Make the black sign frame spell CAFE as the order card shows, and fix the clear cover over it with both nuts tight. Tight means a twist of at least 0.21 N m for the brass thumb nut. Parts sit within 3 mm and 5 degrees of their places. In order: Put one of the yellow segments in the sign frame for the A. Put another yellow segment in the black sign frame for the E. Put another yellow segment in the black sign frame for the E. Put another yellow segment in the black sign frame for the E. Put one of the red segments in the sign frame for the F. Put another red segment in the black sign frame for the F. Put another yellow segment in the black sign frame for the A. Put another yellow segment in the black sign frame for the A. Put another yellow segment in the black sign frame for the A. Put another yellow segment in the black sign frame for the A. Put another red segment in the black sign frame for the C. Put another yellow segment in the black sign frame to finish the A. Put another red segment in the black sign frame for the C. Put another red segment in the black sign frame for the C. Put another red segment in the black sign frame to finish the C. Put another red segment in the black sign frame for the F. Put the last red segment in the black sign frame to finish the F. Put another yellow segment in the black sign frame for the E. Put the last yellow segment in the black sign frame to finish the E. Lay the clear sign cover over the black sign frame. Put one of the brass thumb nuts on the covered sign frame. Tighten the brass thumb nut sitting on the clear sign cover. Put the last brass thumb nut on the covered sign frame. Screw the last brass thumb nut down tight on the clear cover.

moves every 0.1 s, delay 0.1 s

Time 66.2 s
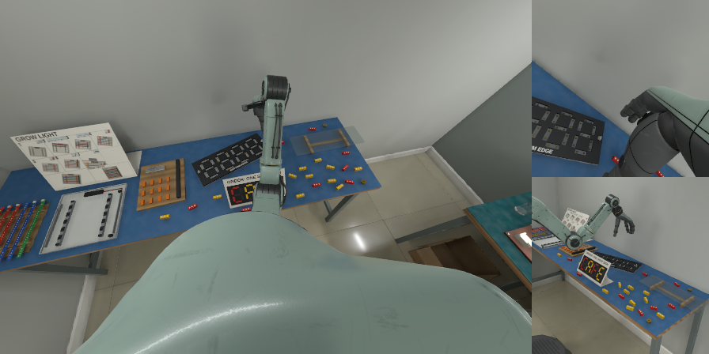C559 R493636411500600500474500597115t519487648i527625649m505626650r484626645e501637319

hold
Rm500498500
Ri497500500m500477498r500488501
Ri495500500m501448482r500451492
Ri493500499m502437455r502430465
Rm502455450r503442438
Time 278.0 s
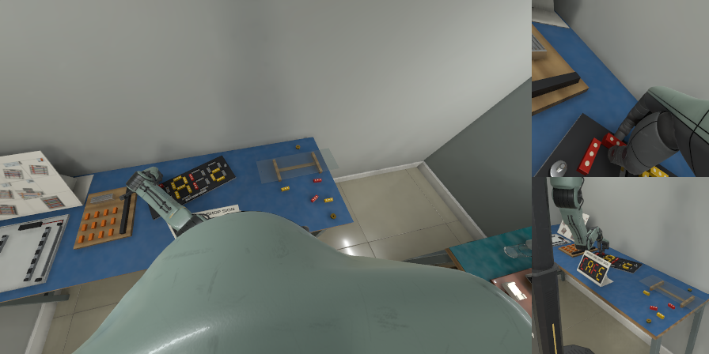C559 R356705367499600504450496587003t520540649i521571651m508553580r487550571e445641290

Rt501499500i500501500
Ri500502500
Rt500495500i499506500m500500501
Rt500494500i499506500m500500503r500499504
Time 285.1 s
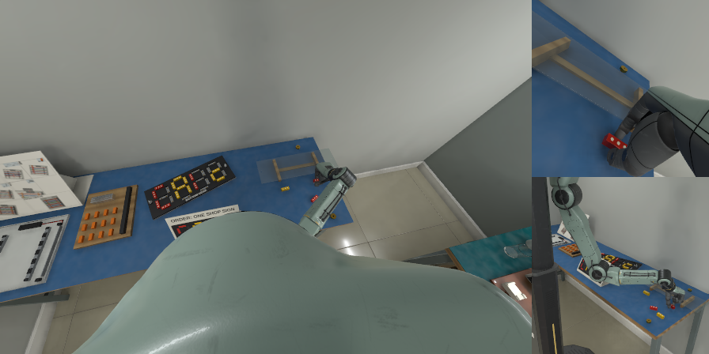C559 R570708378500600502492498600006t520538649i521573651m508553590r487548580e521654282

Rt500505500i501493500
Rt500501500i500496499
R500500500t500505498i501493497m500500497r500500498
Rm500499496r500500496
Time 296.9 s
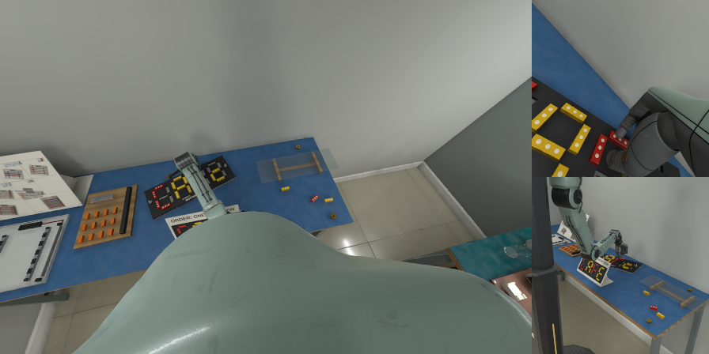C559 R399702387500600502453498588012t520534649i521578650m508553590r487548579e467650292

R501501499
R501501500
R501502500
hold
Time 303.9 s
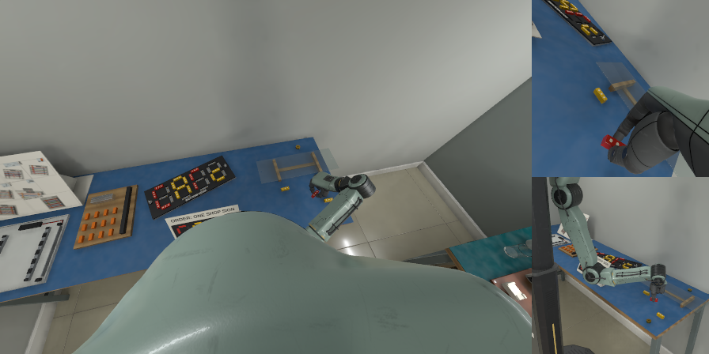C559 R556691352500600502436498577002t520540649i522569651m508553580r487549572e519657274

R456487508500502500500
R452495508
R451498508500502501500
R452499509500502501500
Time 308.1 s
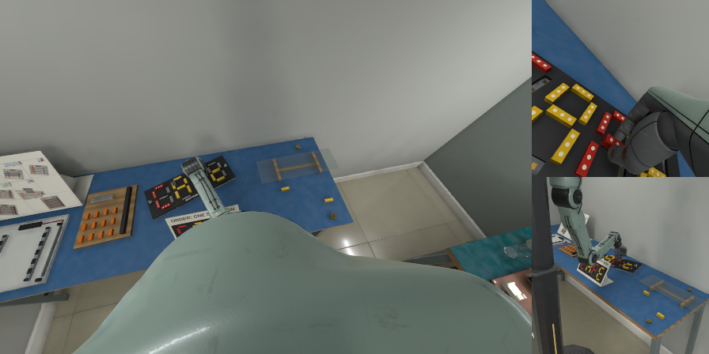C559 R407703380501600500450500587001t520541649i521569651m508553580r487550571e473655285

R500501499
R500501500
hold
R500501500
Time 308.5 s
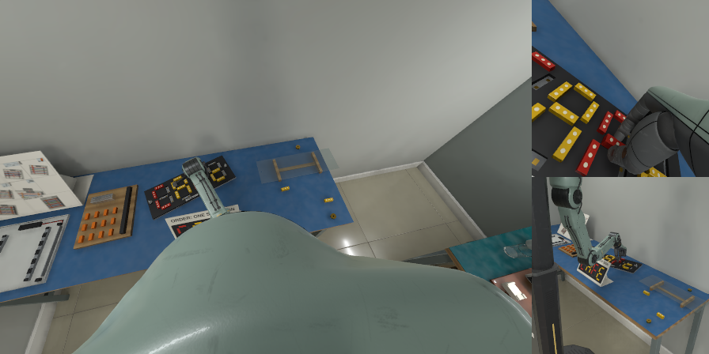C559 R407704380501600501449500586001t520541649i521569651m508553580r487550571e473655285

R500502500
R500503500
R500502500
R500501500t500506498
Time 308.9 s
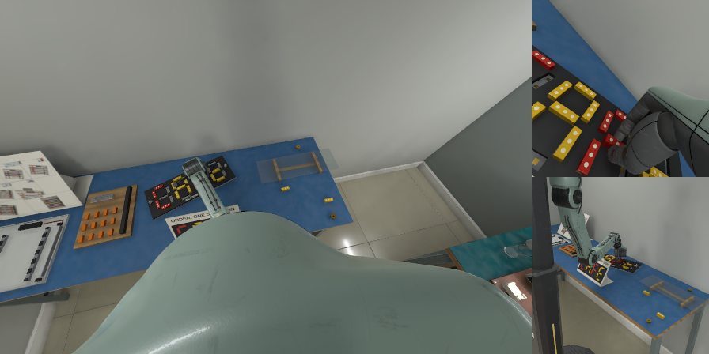C559 R407705380501600501449500586002t520541649i521569651m508553580r487550571e473655285

hold
hold
Rt500503499i500497499
R500501500t501500500i500501500
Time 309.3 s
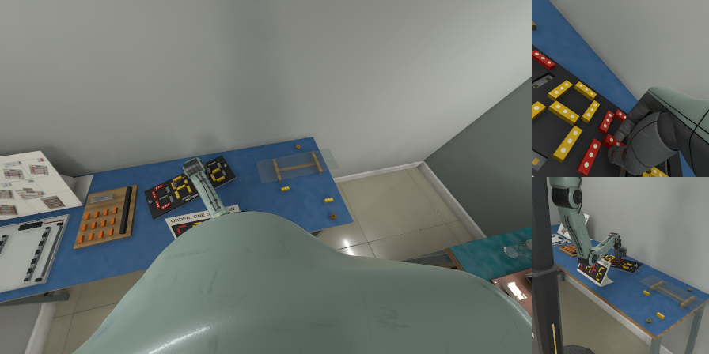C559 R407705380501600501449500586002t520540649i521569650m508553580r487550571e473655285

hold
Rt500499500i500501500
Ri500502500
Rt500499500
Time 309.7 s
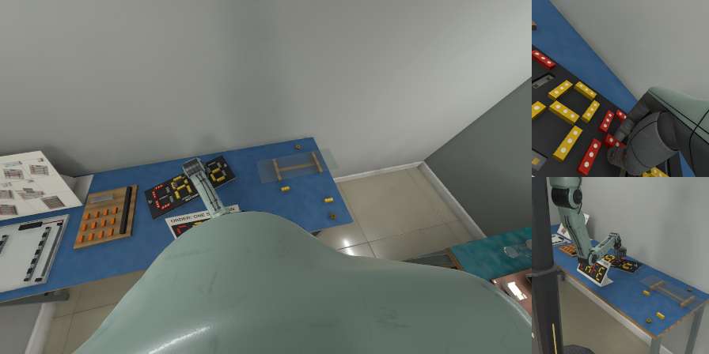C559 R407705380501600501449500586004t520538649i522570650m508553580r487550571e473655285

Rt500496500i499507500m500500501
Rt499493500i498511500m500500503r500499504
Rt499493500i498511500r500499506
Rt500494500i499508500m500500503r500499506
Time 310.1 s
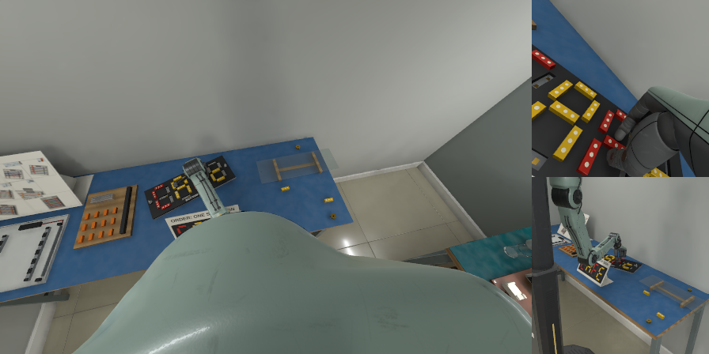C559 R407705380501600501449500586010t520535649i521575650m508553581r487550572e473655285

Rt500497500m500500503r500499504
Rt500502500i500501500m500500506r500499503
Rt500508499i500495499m500500504r500500501
Rm500500499r500500497
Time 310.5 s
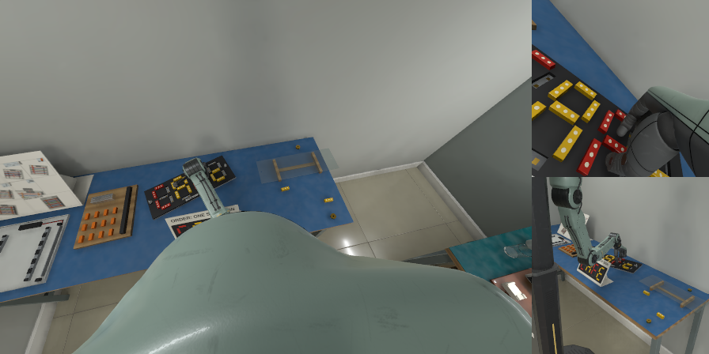C559 R407705380501600501449500586018t520531649i520582650m508553586r487548579e473655285

Rt500506499m500500496
Ri500498500r500500496
R500495500m500500496r500500497
R500487500t500501500i500499500m500500496r500500497
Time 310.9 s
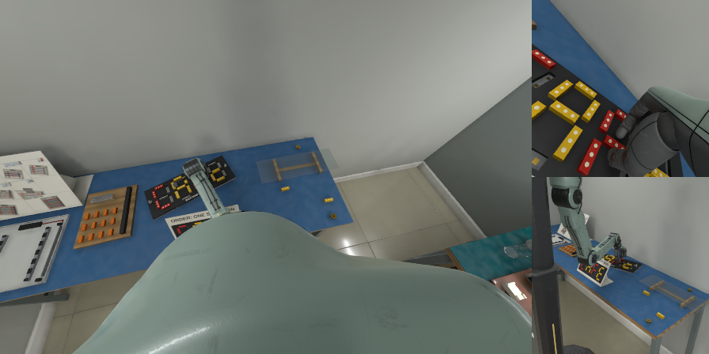C559 R407705380501600501449500586008t520538648i521577649m508553584r487549576e473655285

R501478500t500501500i500499500r500501497
R504469500t500496501i500502501m499501505r500500506
R513467499
R526470497499501500500
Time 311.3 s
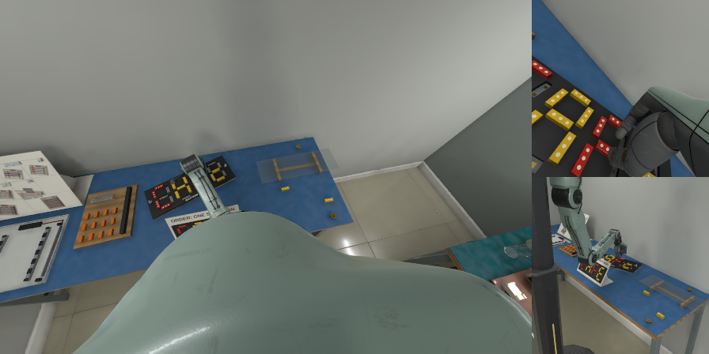C559 R409694380501600501449499586009t520537648i521577650m508553584r487549576e474655285

R537479495499503500500m500500503
R544489494500504500500
R547497493499504500500
R548501494499504500500m500499502
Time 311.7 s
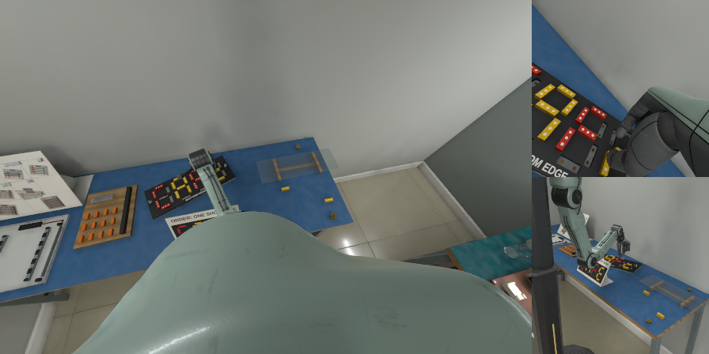C559 R425686378500600501453499588012t520535649i521578650m508553588r487549579e481658279

R548503495500504499500
R547503495500504499500
R547502494500504500500
R547503494500504500500
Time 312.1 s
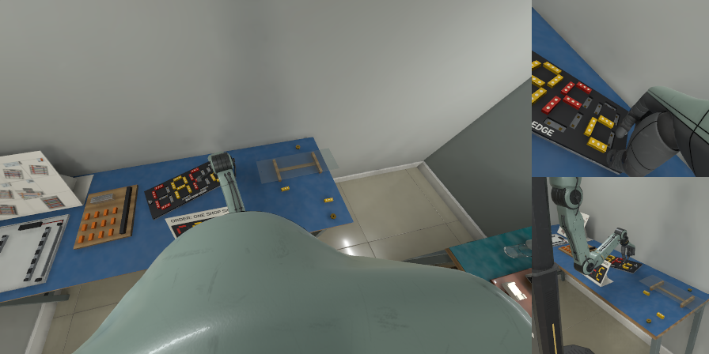C559 R446687375500600502459499591012t520535649i521578650m508552590r487549579e489661271

R548503494499505499500
R547503494499505499500
R546502494500504500500
R546502494500504500500
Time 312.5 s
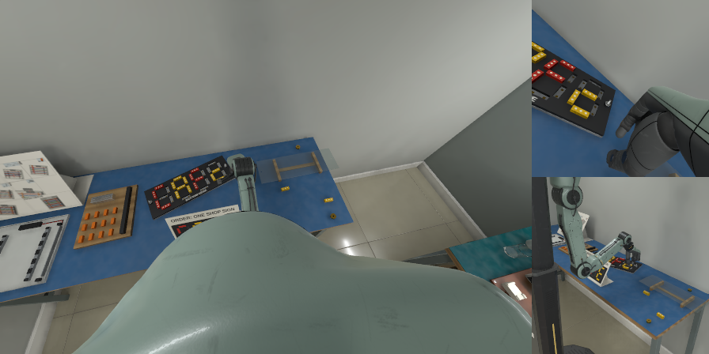C559 R465688373500600501465499593012t520535649i521578650m508552590r487549579e493662266

R547501495500505499500
R547502495500505499500
R547501495500504499500
R547501494500504499500
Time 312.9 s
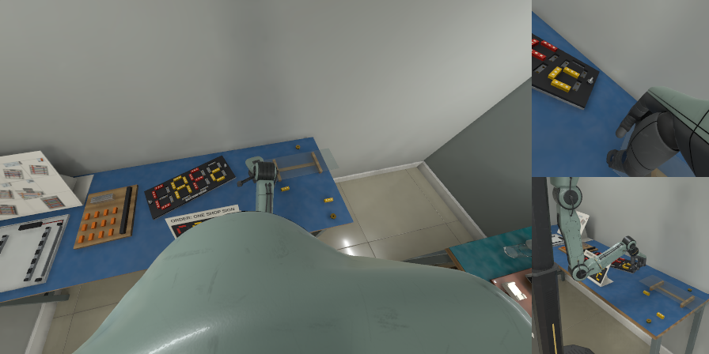C559 R486688370499600502471498596012t520535649i521578650m508552590r487549579e495662262

R547502494500504500500
R547503494500504500500
R546507495
R543513495
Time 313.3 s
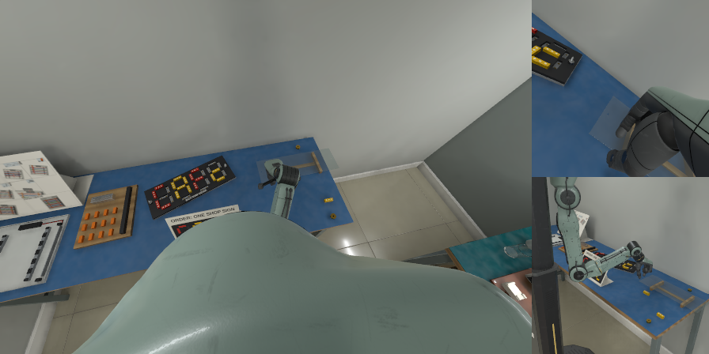C559 R510689367499600503477497597012t520535649i521578650m508552590r487549579e498662261

R536519495
R525524497
R514526498
R506524499
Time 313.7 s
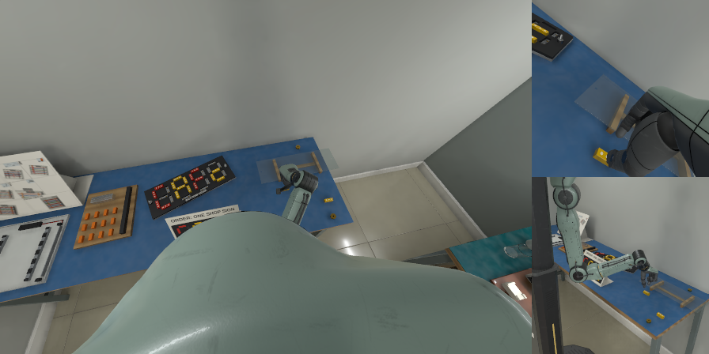C559 R523697365499600502477497597012t520535649i521578650m508552590r487549579e499662261

R501520500
R500515500
R500510499
R499507500
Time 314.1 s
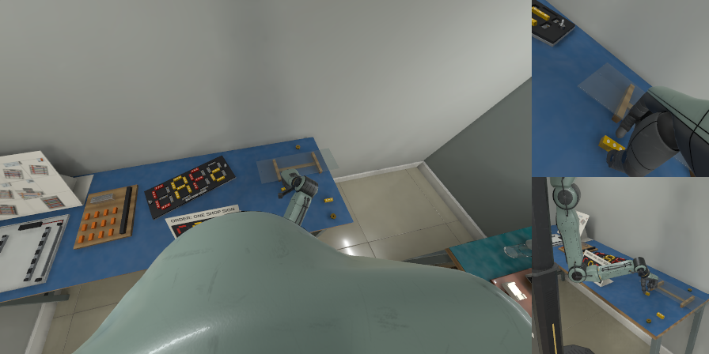C559 R525707365499600502477498597012t520535649i521578650m508552590r487549579e499662260

R499504500
hold
hold
hold
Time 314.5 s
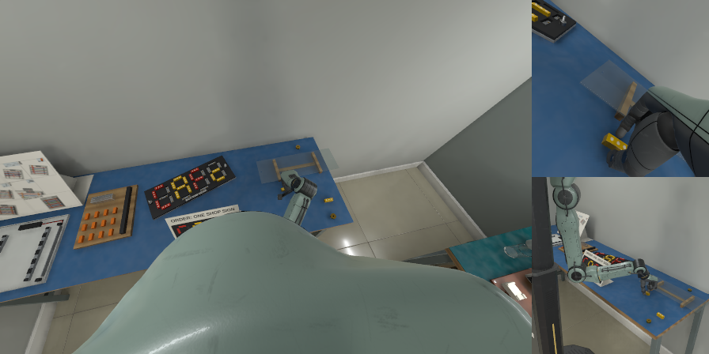C559 R525708365499600502477498597012t520535649i521578650m508552590r487549579e499662259

Rt500503500i500497500
Rt500505500i500495500
Ri500495500
Rt500504500i501495500
Rt500504500i501495500
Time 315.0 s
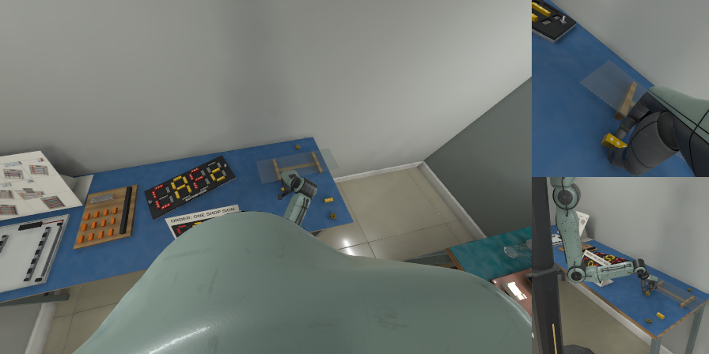C559 R525708365499600502477498597004t520540649i521573650m508552590r487549579e499662259

Rt500504500i501495500
Rt500501499i500498499
Rt500504498i500495498m500500497r500500498
Rt500505498m500499496r500500496
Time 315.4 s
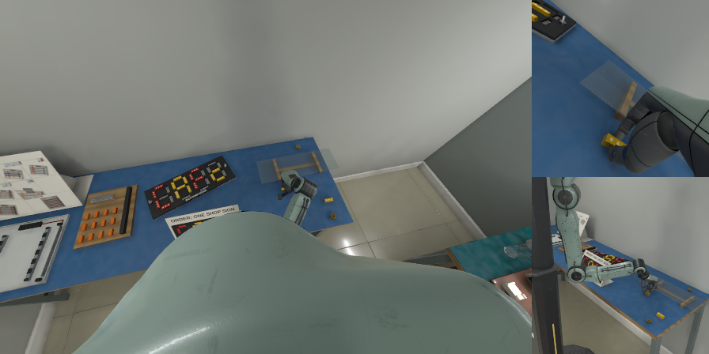C559 R525708365499600502477498597002t520541648i522571650m508552589r487549579e499662259

hold
Rm500500496r500500497
Rm500500496r500500497
Rm500500496r500500497
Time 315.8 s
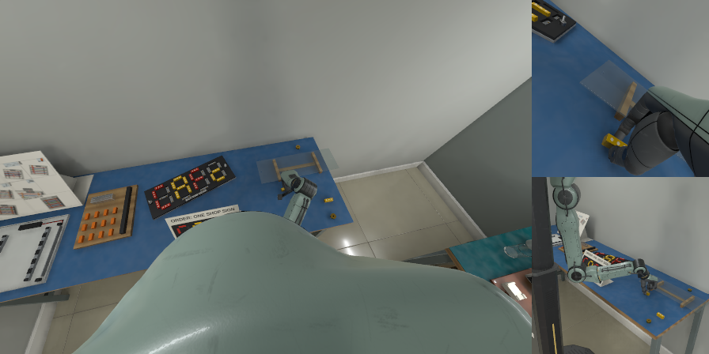C559 R525708365499600502477498597001t519541648i521570650m508552584r487549574e499662259

hold
Rt501505499m500501498r500501498
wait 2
R500491500
R499481500
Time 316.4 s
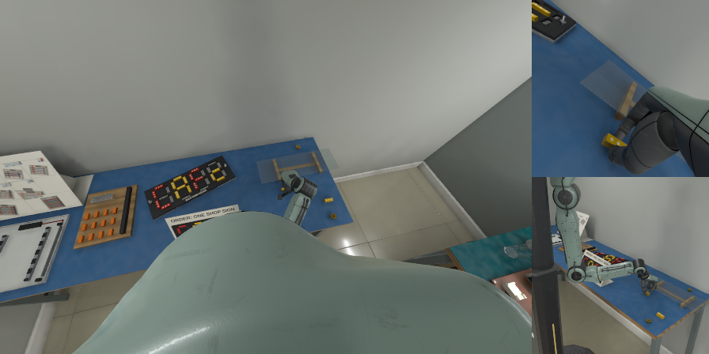C559 R525708365499600502477498597002t520541648i521570650m508553581r487550571e499662259

R497471500
R493465501499501500500
R482464505499506500500
R470469509500511500500
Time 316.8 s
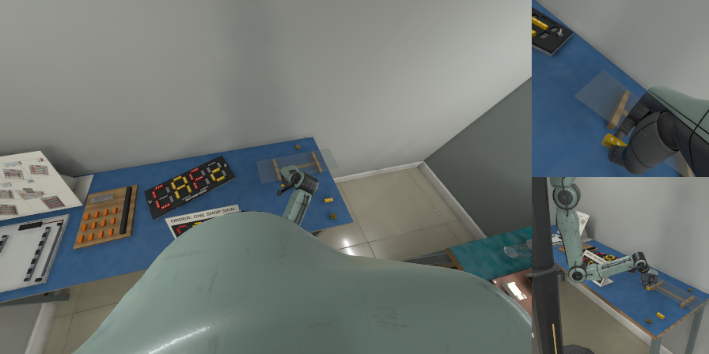C559 R523696365500600502478498597001t520541648i521570650m508553581r487550571e499662261

R461480511500514500500
R457491511500516500500
R457497512500516500500
R457499513501516500500
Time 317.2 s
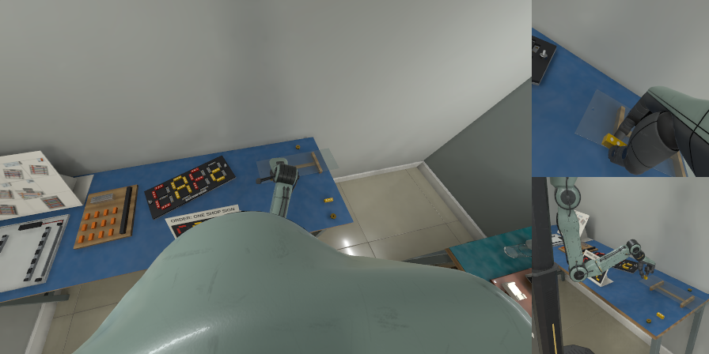C559 R505687370501600502502498600001t520541648i521570650m508553581r487550571e496662261

R457499513501516500500
R456500512501517501500
R455500512501517501500
R454499512500517501500
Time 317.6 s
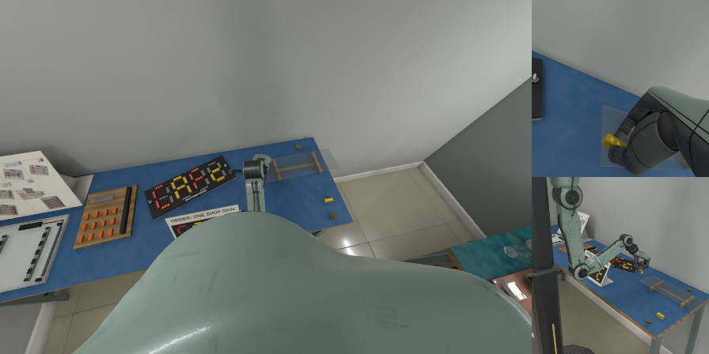C559 R485687376501600503528497596001t520541648i521570650m508553581r487550571e492662266

R454499513500517500500
R454499513501517500500
R453499513501517501500
R453500513500518501500
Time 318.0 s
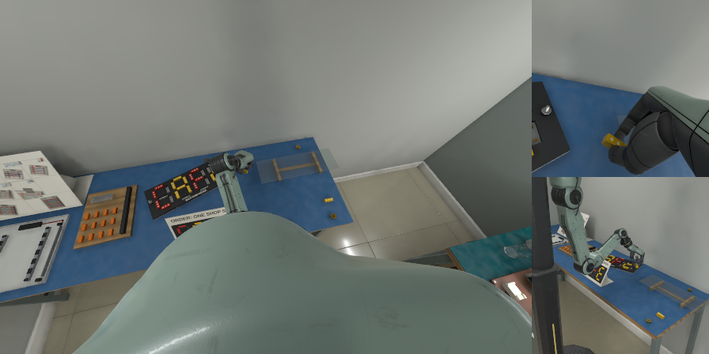C559 R465686382502600503552496585001t520541648i521570650m508553581r487550571e482658279

R453500513500518500500
R453499513500517500500
R456499513500516500500
R459499512500516500500
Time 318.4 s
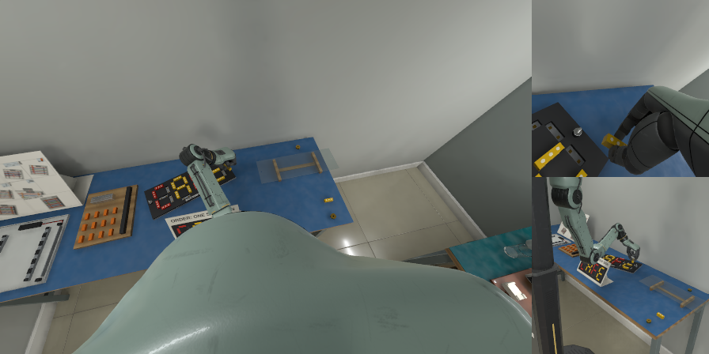C559 R444686388503600503574496567001t520541648i521570650m508553581r487550571e466649294

R461500510500514501500
R465503510500510501500
R468506510500508501500
R472510509500505501500
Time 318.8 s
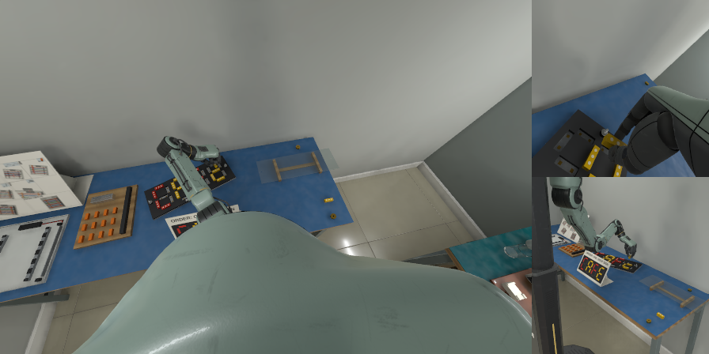C559 R427688393504600502586496552001t520541648i521570650m508553581r487550571e453636305

R476518506
R483523504
R491524502
R497521501
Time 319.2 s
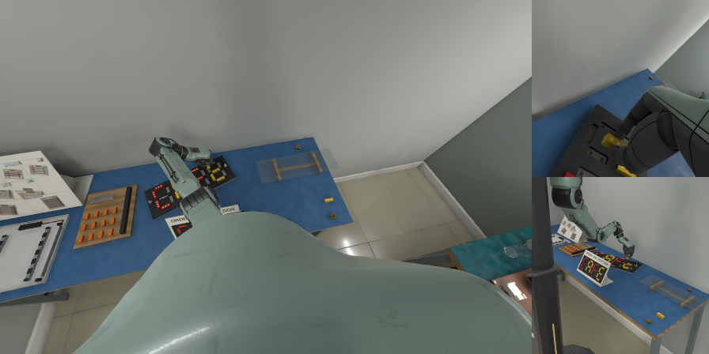C559 R418696395504600502587496549001t520541648i521570650m508553581r487550571e446628310

R500516500
R500511500
R500508500500500500500
R500505500
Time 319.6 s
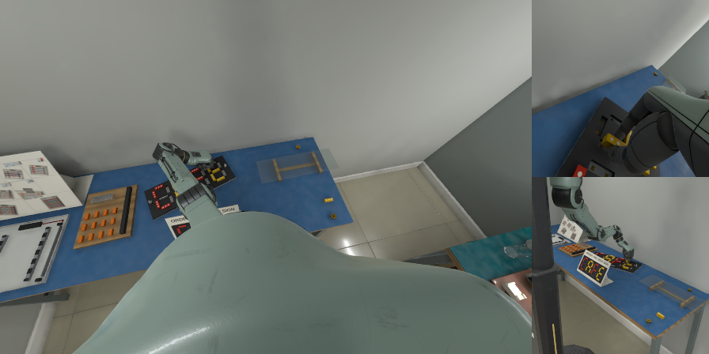C559 R417703395503600502587496549001t520541648i521570650m508553581r487550571e445627311

hold
hold
hold
R500500500500501500500
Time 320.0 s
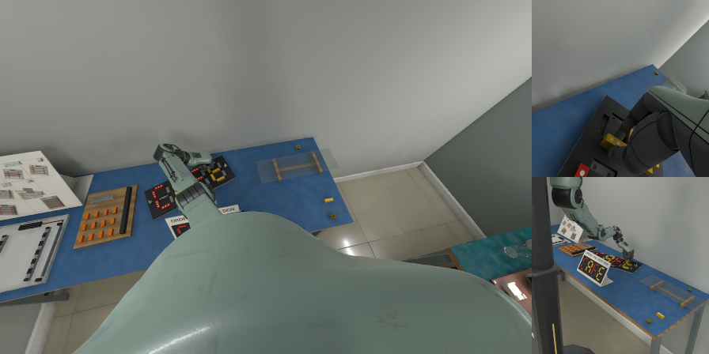C559 R417704395503600502587496549001t520541648i521570650m508553581r487550571e445626311

R500502500
hold
R500502500
R500501500
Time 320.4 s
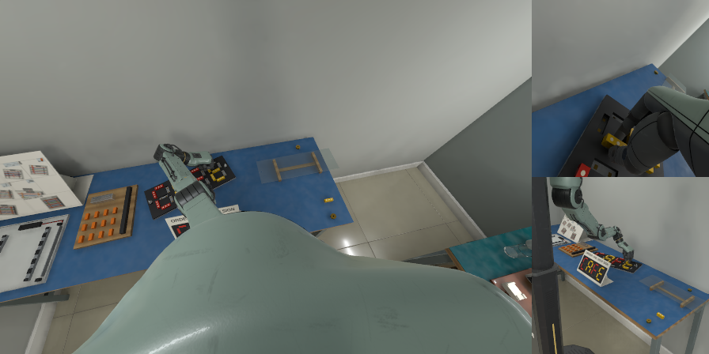C559 R417704395503600502587496548001t520541648i521570650m508553581r487550571e444625312

R500501500
R500502500
hold
hold
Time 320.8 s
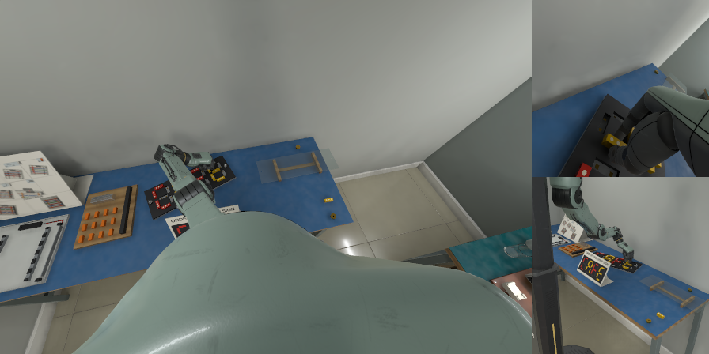C559 R417705395503600502587496548001t520541648i521570650m508553581r487550571e444625312

hold
Rt500504499m500500499
Rt500501500i500499500m500500499
Rt500499500i500501500m500500501
Rm500500501
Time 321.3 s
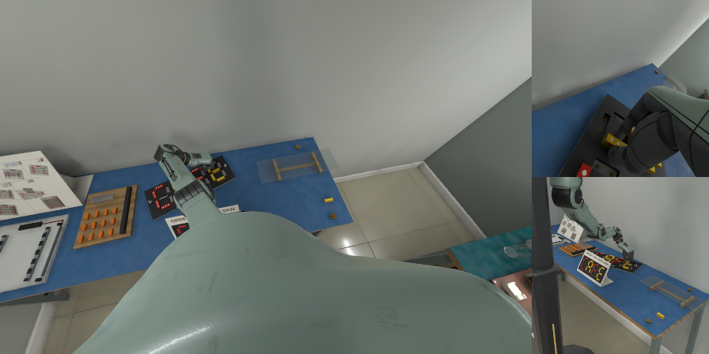C559 R417705395503600502587496548002t519541649i521571650m508553580r487550571e444625312

Rt500499500i500501500
Rt500499500i500501500
Rt500497500i499503500
Rt500495500i499505500m500500502r500499502
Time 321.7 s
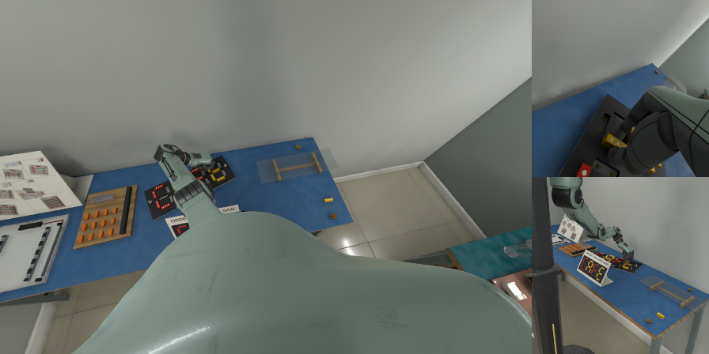C559 R417705395503600502587496548004t519539649i521572650m508553581r487550571e444625312

Rr500499505
Rm500501504r500499506
Ri500502500m500500503r500500505
Rm500500503r500500503
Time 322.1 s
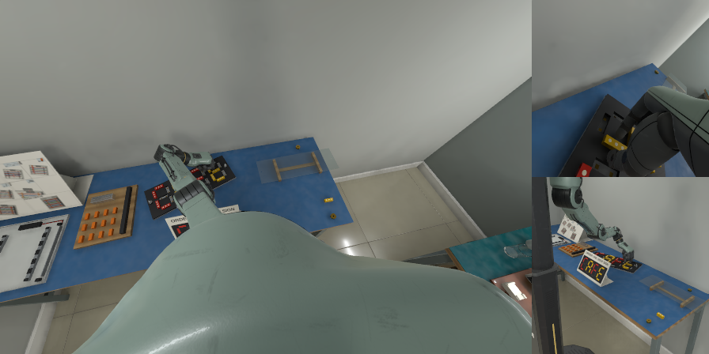C559 R417705395503600502587496548011t519535648i521577650m508553584r487548577e444625312

Rm500500503r500500502
hold
Rm500500502
hold
Rm500499502
R500499500
R500492499
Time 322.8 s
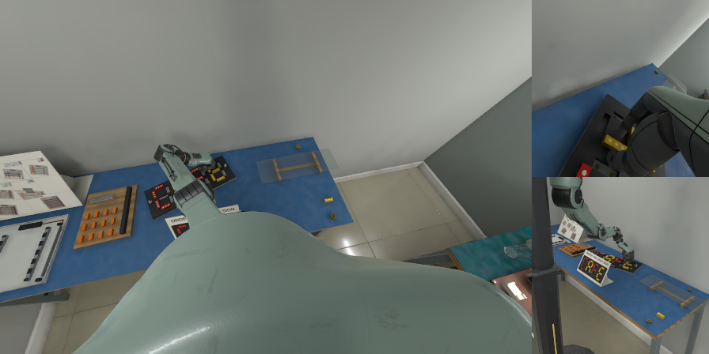C559 R417705395503600502587496548012t519535648i521578650m508552589r487548579e444625312

R501483499
R503473499
R506465499
R515468496
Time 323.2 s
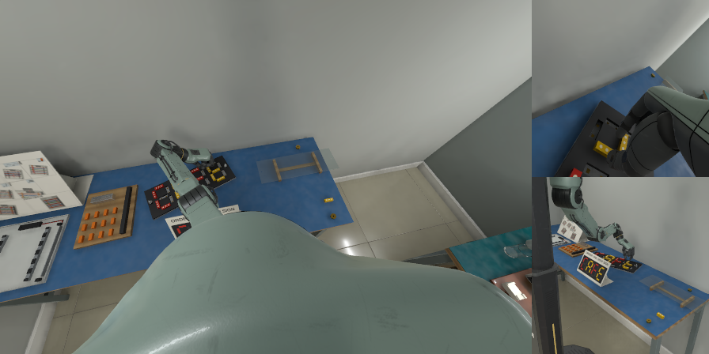C559 R418693395503600502587496548011t519535648i521578650m508552590r487548579e447630309

R523474494
R529481492500498500500
R534489491500494499500
R539497489499491499500
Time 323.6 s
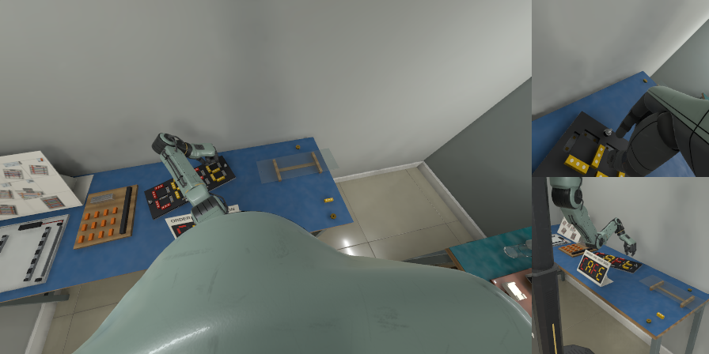C559 R428685392503600503586496551011t519535648i521578650m508552590r487548579e454638304

R543500488499489500500
R547502487500488500500
R549502486500487499500
R549502485500487499500
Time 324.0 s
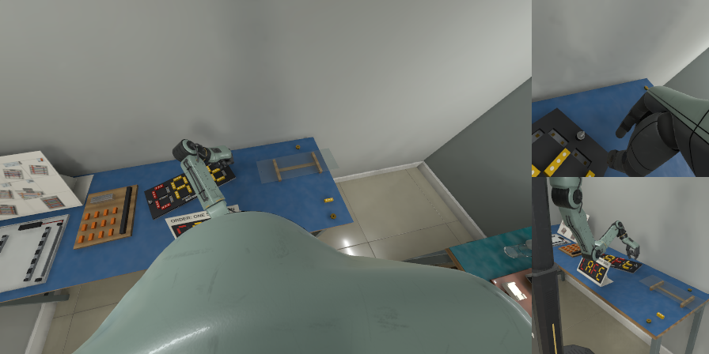C559 R450684386502600502574497567011t519535648i521578650m508552590r487548579e472653289

R549503485500487499500
R548503486500487500500
R548502487500487500500
R548503487500488499500
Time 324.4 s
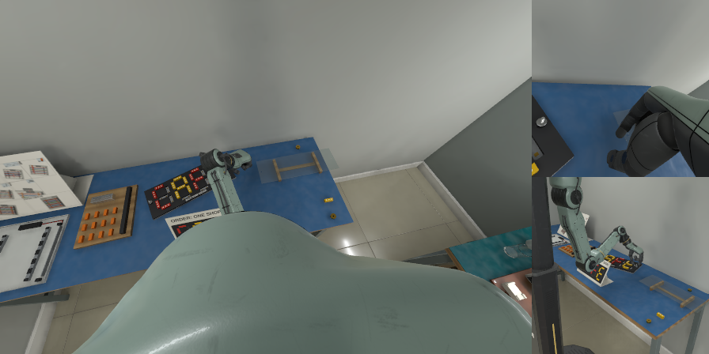C559 R472685379502600503558497581011t519535648i521578650m508552590r487548579e486660275

R548503486500488499500
R548502486500487500500
R547502487500487500500
R547502487500488500500
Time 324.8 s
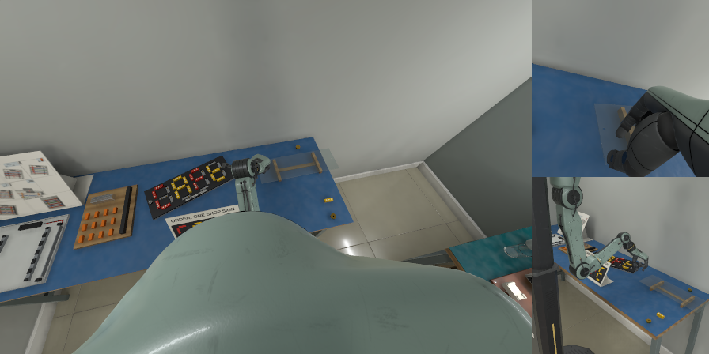C559 R494686373501600503541497591011t519535648i521578650m508552590r487548579e494662263

R547502487500488499500
R546502487500488499500
R545501488500488500500
R546502487499488500500
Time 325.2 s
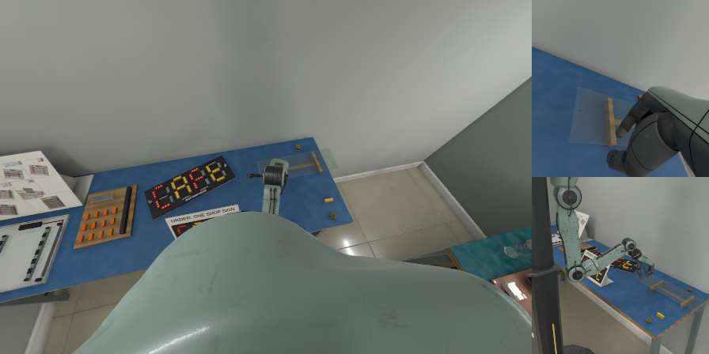C559 R512687368500600503525497597011t519535648i521578650m508552590r487548579e496663258

R546502487500488499500
R546502488500488499500
R546502487499488499500
R547501486499488499500
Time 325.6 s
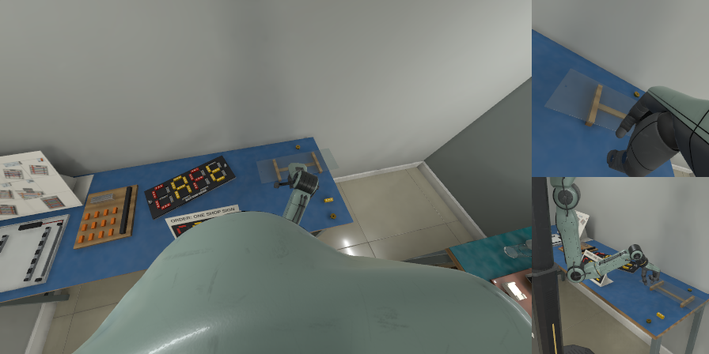C559 R535688361500600503503497600011t519535648i521578650m508552590r487548579e500662260

R548502486499488500500
R548502487499488500500
R548502487499491499500
R548502487
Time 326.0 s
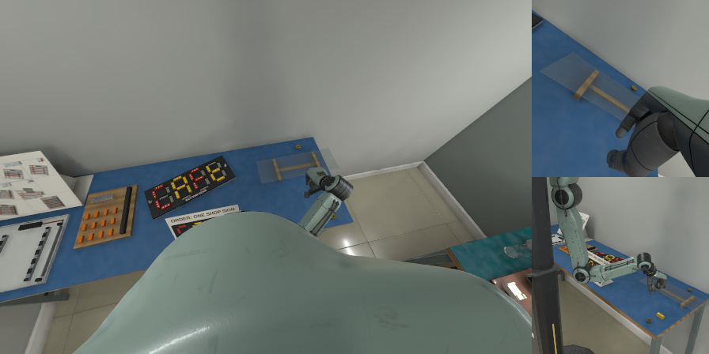C559 R557689355499600502486498599011t519535648i521578650m508552590r487548579e510661267

R546505487
R544510487500500500500
R538517489
R527524493
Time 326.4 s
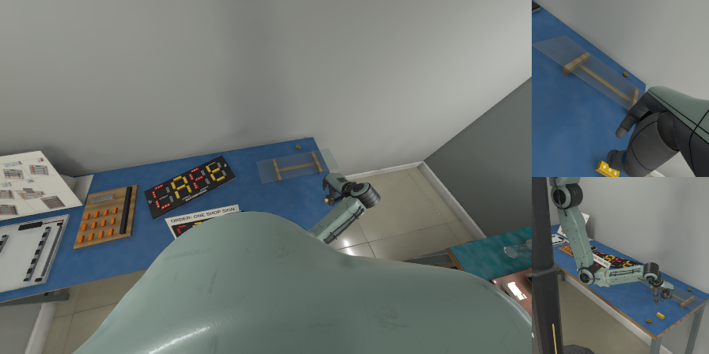C559 R576693349499600502485497599011t519535648i521578650m508552590r487548579e519658270

R515527496
R505525498
R500521500
R499516500
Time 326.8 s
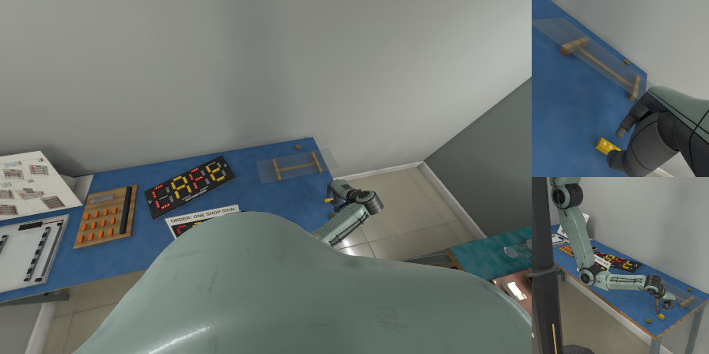C559 R580703348499600502485498599011t519535648i521578650m508552590r487548579e521658269

R499511500
R500507500
R500504500
hold
